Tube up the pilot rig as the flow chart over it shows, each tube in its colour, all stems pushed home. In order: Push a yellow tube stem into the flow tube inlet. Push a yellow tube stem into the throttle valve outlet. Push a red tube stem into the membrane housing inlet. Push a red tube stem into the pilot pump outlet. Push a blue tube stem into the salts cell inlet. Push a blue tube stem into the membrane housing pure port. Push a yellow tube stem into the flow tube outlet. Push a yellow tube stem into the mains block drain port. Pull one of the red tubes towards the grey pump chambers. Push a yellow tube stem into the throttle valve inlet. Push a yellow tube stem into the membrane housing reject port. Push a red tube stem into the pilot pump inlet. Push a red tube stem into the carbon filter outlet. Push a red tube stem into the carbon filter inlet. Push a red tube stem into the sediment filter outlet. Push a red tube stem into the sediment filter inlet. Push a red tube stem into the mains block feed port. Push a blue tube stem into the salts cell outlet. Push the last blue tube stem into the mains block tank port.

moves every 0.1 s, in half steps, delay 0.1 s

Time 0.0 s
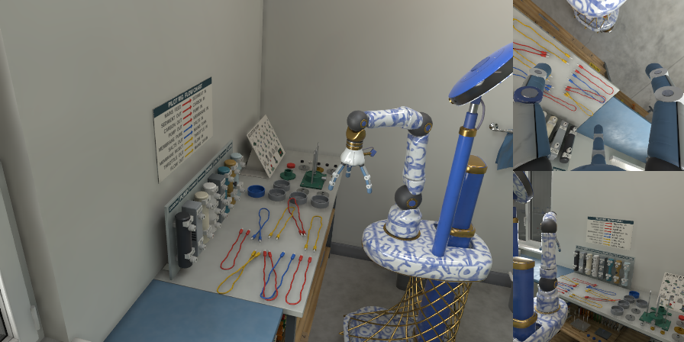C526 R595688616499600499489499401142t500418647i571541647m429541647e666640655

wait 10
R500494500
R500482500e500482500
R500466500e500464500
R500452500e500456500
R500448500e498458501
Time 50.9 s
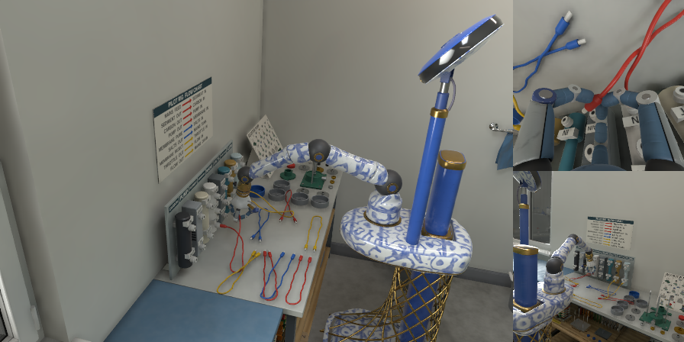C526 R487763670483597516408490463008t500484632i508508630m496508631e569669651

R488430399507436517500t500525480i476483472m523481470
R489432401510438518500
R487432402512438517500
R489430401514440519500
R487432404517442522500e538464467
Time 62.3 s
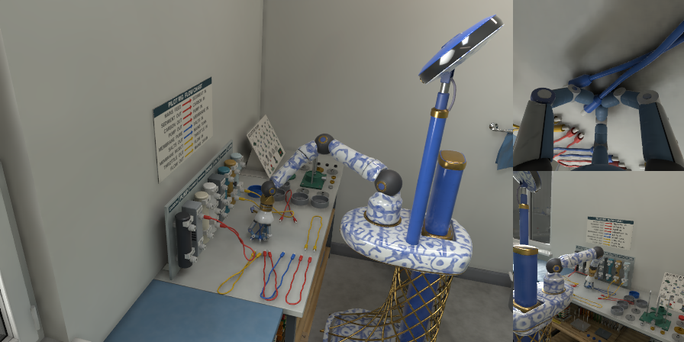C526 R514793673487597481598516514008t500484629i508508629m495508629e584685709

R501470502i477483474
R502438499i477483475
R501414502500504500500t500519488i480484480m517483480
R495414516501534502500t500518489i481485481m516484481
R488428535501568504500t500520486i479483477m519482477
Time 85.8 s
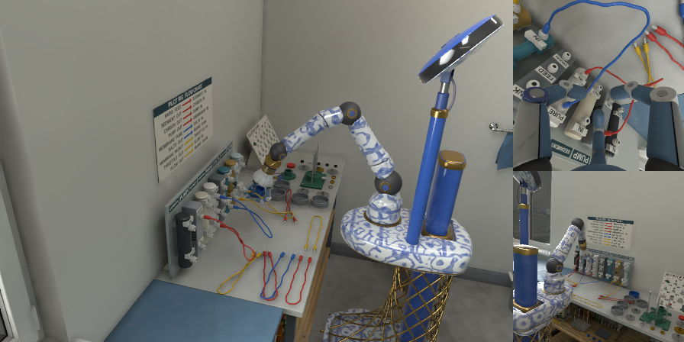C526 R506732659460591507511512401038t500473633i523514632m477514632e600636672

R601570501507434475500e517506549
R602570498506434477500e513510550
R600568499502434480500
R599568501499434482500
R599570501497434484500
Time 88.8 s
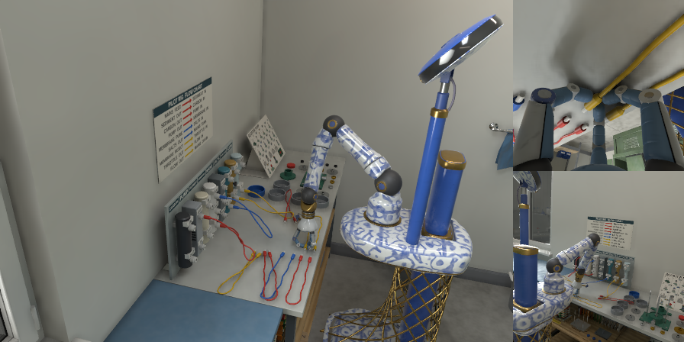C526 R567793659501598481600497491012t500483632i510507631m490508631e591660702

R500496500t500520486i482486482m517485481
Rt500517489i484487486m515487485
R500496500t500518489i483487485
R500490500t500518488m515486483
R500482500
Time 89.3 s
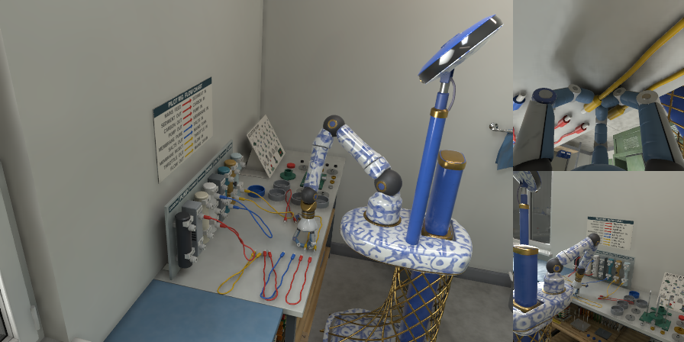C526 R567793659501598481600497491008t500484632i507508630m495508630e592660702

R500476500
R500476500
R502486499
hold
hold
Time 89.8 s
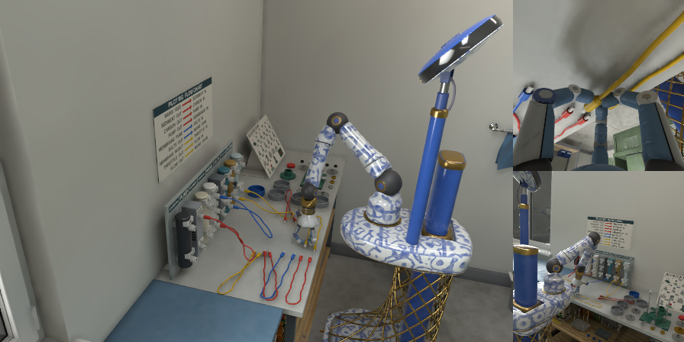C526 R567788659501598481600497491008t500484632i507508630m495508630e595657703

hold
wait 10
R500496500
R500478500
R499454502500502500500
R495424510501508502500
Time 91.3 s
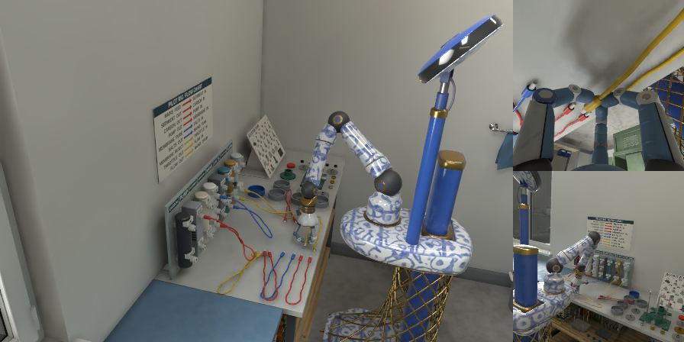C526 R567785659501598481600497491008t500484632i507508630m495508630e597656703

R486400517502518501500t500520486i481486482m517485481
R473390529505536503500t500522484i479484478m519484477
R462390541506550505500t500524482i477483475m521482474
R456390547504556507500t500525481i476482473m522482472
R453392550503560510500t500525480
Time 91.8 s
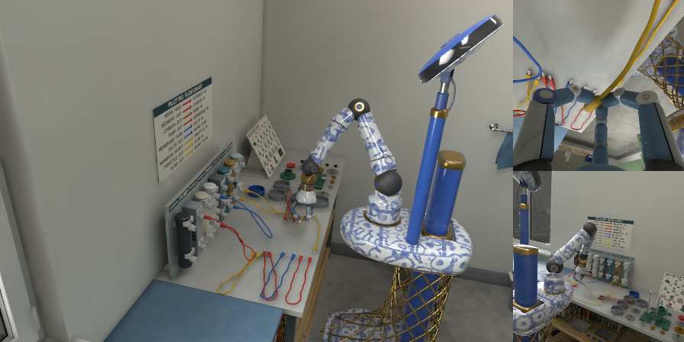C526 R560758666492599486593502462008t500485632i507508630m495508630e616640701

R451394552502560512500i476482472
R451392552502562512500
R451392551498560513500
R449392551496560514500i475482472m523481471
R444394555494560514500
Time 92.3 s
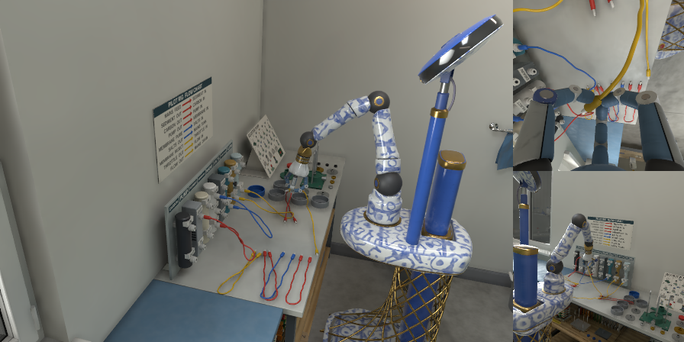C526 R546729680476597495558510419008t500485632i507508630m495509630e631628687

R438392557493560517500
R438392558491560519500
R444392557489558520500
R451392552487558521500
R456394549488556522500
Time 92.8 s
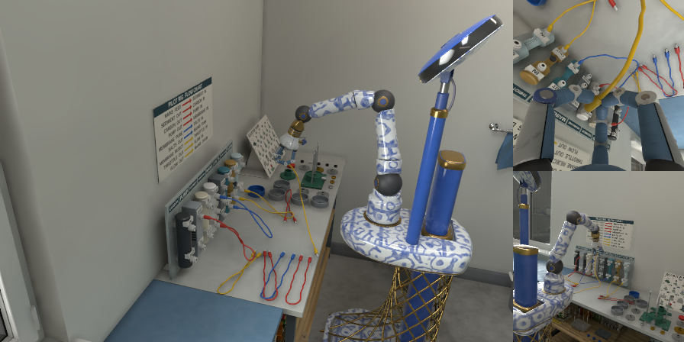C526 R531700695460592504506507400008t500485632i507508631m495508631e634625678

R461394550486556523500
R462406555484552524500
R462450574488540522500
R463502591495524516500
R473554590502506508500
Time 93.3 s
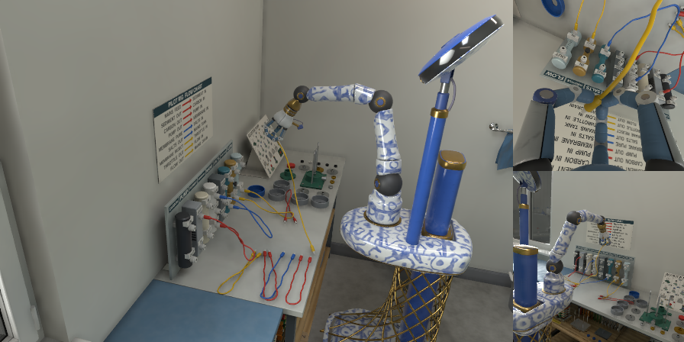C526 R520679712447584514463492407008t500485632i507508631m495508631e631625678

R486592577508490500500
R494608571511482497500e486536571
R496612568513480496500e487542573
R496612570513480496500e484546570
R496612568513480496500
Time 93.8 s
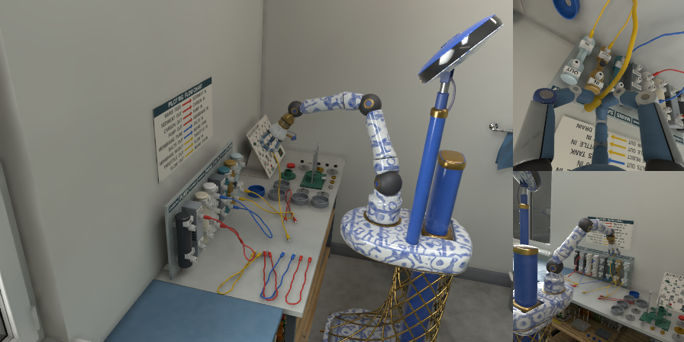C526 R516704732446583514473499404008t500485632i507508631m495508631e626634696

R489612566511480497500
R479612563511482495500
R459602550510488497500
R442590535506494498500
R446568521
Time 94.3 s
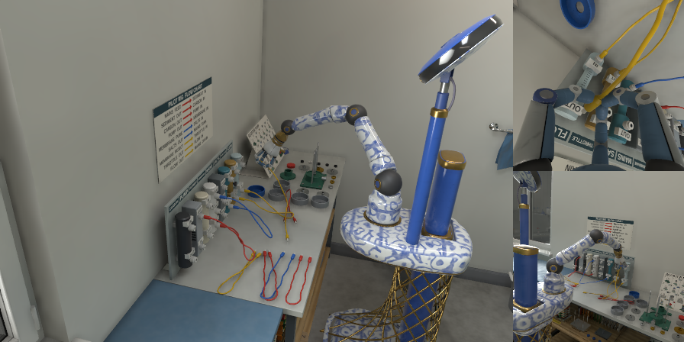C526 R509732748447584514487508401008t500485632i507508631m495508631e617651713

R458546513
R478522504
R494508500
Rt500524481i476482473m522482472
Rt500521485i479484479m519484478
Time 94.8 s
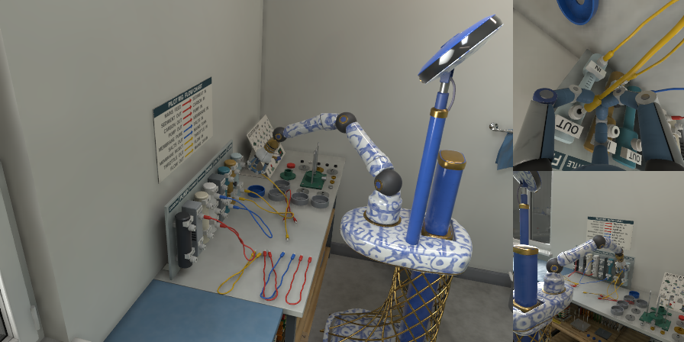C526 R502740750448584514487509401008t500485632i507508631m495508631e607661716

Rt500520487i481485482m517485481
hold
Rt500520486i481485481
hold
hold
R495498504
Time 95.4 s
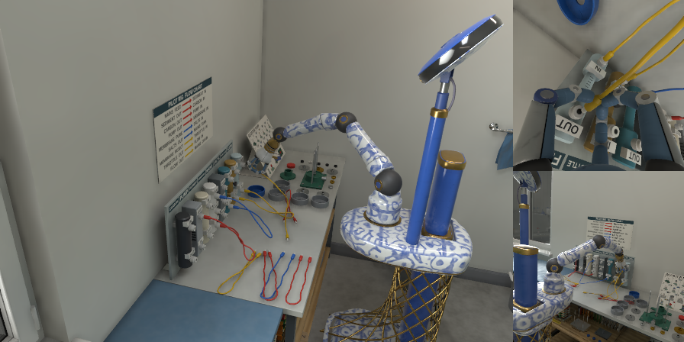C526 R502740750448584514487509401008t500485633i507508631m495509631e607661716

R489498505
R487498504
R487500504
R487500504
R489498503
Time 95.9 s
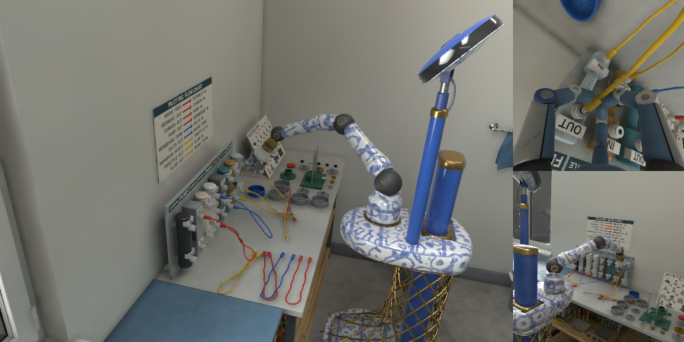C526 R499740752448584514487509401008t500485633i507508631m495509631e605663716

R492494500
R492486500t500521484i480484479m518484478
R490480501496504499500t500523482i477483475m520482475
R485476500493510498500t500525480i475482472m522481471
R477480501493512496500t500526478i474482469m522481469
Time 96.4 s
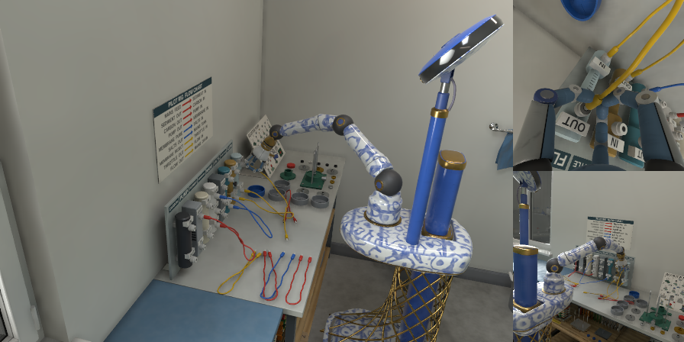C526 R498738752449585513485507401008t500485633i508508631m496509631e604664716

R469486501493512498500
R469496501496506499500
R467496502i473482469
hold
Ri473482470
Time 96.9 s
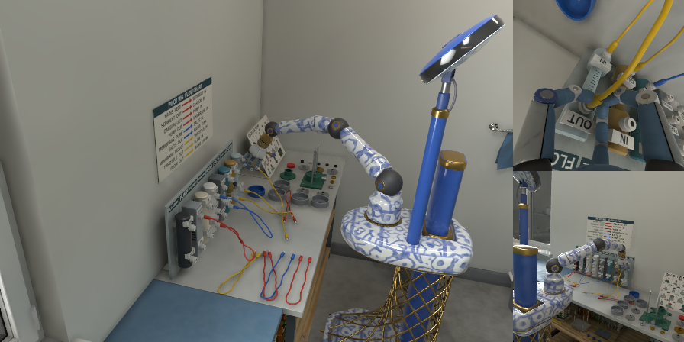C526 R495736752453587513479503402008t500485633i509508631m497509631e598668714

hold
hold
R489496497t500526479i474482471m522483470
R502496493t500517487i482487482m513488482
R505490490t500501496i500498496m496499496
R507484489t500490500i514505501m483507501
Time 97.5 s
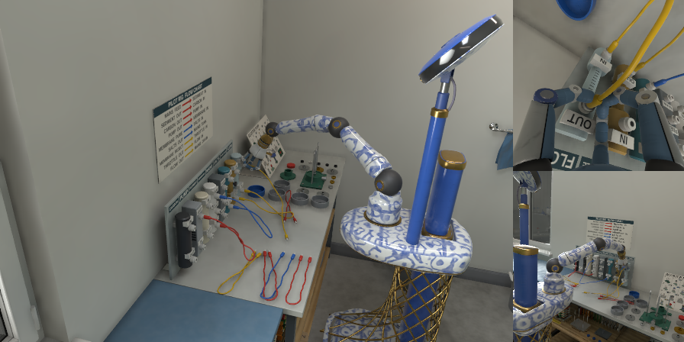C526 R495736752452587513479503402008t500485633i508507631m497508631e600666714

R519476488t500489501i515506502m482507502
R536470487t500489501i515506503m484505503
R556460485t500496499i507503501
R573452478496504499500t500500499
R580460461481528500500
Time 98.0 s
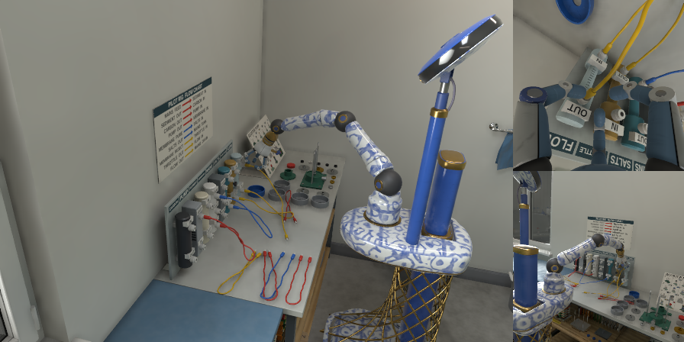C526 R502730749451586513479503402038t500472634i523513632m478514633e607657713

R574476446464556498500
R555498439453578496500
R536516441448588495500
R526526440450594494500
R522526443452594492500
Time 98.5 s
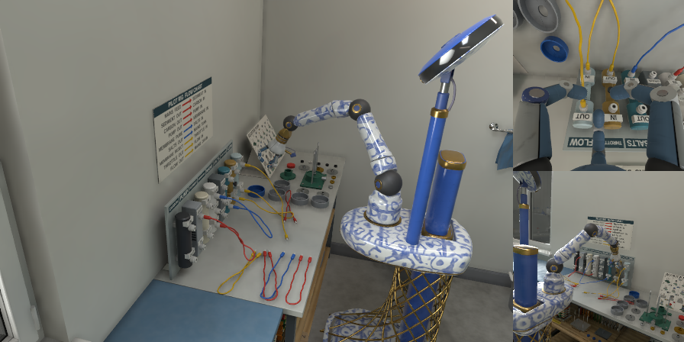C526 R519726736458590509433476430038t500473633i523513632m477514633e617641702

R522526441453596491500
R522526443457596490500
R522526443461598489500
R522526443462598486500e482494470
R523530445464598486500e482496474
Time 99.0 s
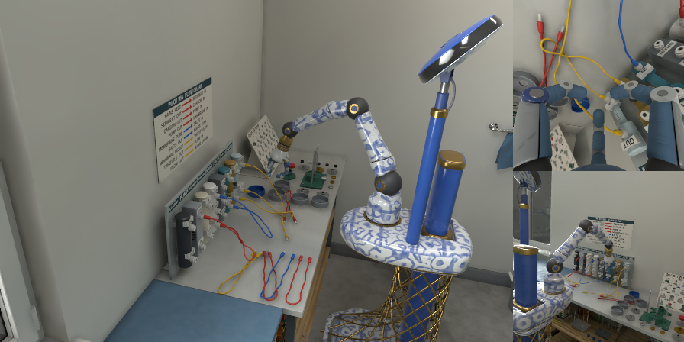C526 R526733721471596502407471521038t500473633i523513632m477514633e612636691

R523534445468600485500e479498471
R522538441471602482500
R522542443473600481500
R522546443475602480500
R523548445479600479500
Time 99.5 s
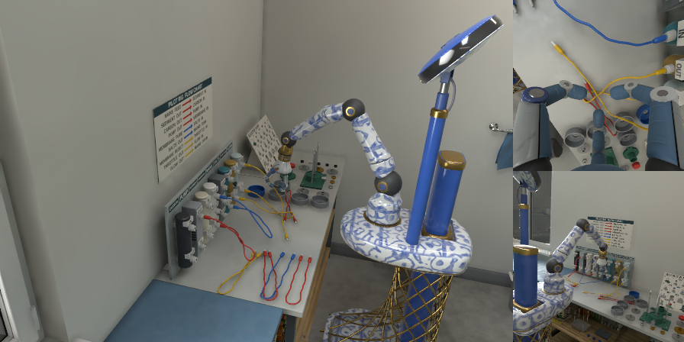C526 R533743705484599495462499593038t500473633i523513632m477514633e606636683

R522550443482600476500
R522550443484602476500
R522552443487602472500
R522556443491602471500
R522564443493602471500
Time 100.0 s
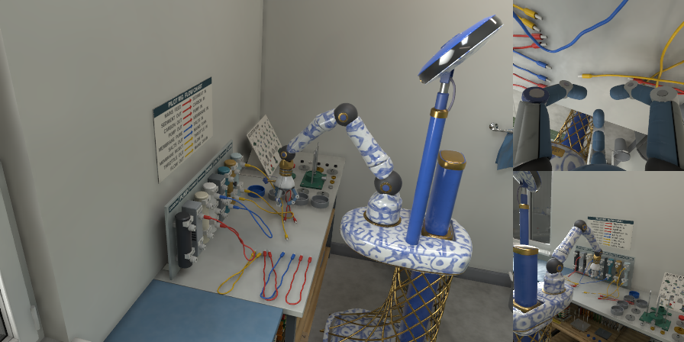C526 R539757690497599487554512583038t500473633i523513632m477514633e596639675

R522572447496594472500
R516590462498568480500e448548493
R508600479499536490500
R504584493499516496500
R500556500
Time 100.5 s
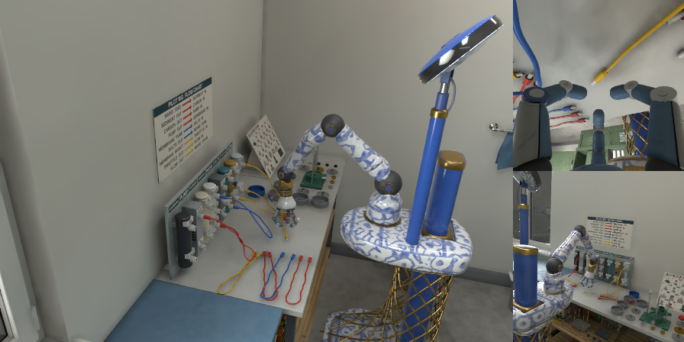C526 R544779678507598482596498527038t500473633i523513632m477514633e583651671

R500528500
R500508500
hold
hold
hold
R505514503500504500500t500504500i498499501m502498500
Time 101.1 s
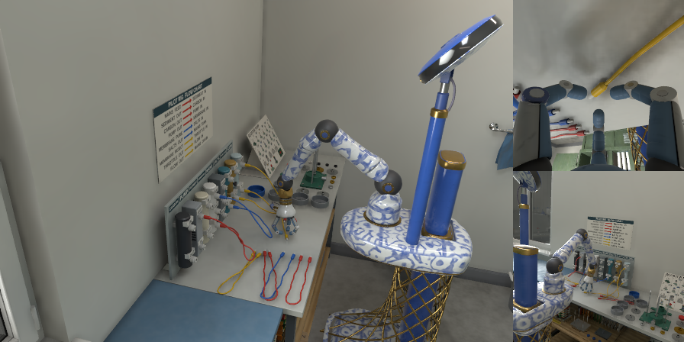C526 R544787678507598482597498525038t500473633i523513632m477514633e579656672

R508526506499510498500t500506500i496498501m504497500
R506530505i496498500
R502526501t500504500i495498500m504498500
R500520500t500503500i495498500m505498500
R500514500t500503500i496498500m504498500
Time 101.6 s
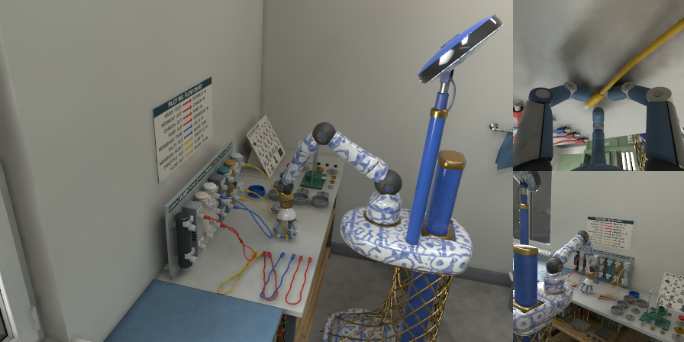C526 R545793679507598481598497521028t500479633i520511633m481511633e577660674

R501512498500500500500t500503500i498498502m504497500
Rt500503500i499498502m504497500
R501508498t500498501i499498503m500499500
Rt500499500i502500502m501499499
R501506498t500508495i491494494m513492490
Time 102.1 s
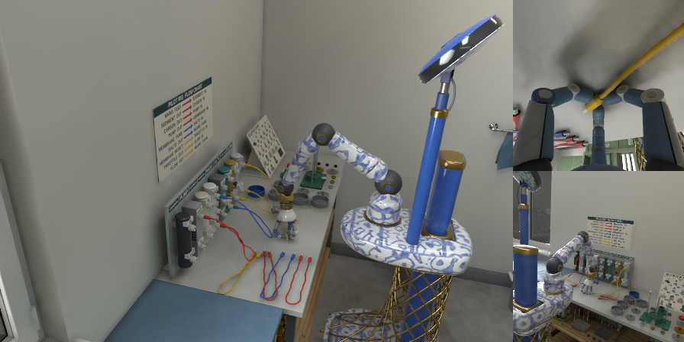C526 R545794679506598482598498521017t500483632i513508630m485509633e576660674

Rt500518489i481488484m524486479
R501502498t500523483i475485475m528484470
R501500498t500523483i477485477m523484474
Ri479486479m520484477
R500496500t500521486i480487483m518485481
